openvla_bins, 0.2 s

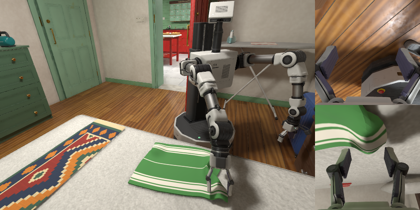R 231 317 607, -5 100 -7, 95 3 -30, 58. L 856 231 1083, 3 89 45, -94 18 -28, 96. Camera 1122, -3 -89 -45

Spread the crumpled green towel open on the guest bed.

128 127 128 128 128 128 153 128 128 128 128 128 128 255
